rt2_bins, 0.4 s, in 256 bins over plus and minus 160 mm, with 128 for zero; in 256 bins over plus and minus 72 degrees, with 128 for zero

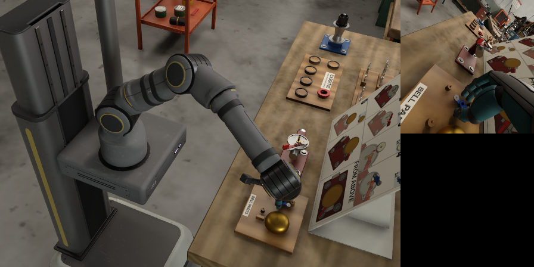R 530 -31 26, 0 0 -100, 22 97 0, 24, tips 13 21 105, 18 57 106, 4 58 105. Base. Camera 561 -701 855, -26 67 -70, 92 40 4

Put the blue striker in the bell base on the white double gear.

0 128 128 127 128 128 128 203 128 133 128 128 124 128 128 125 128 128 128 128
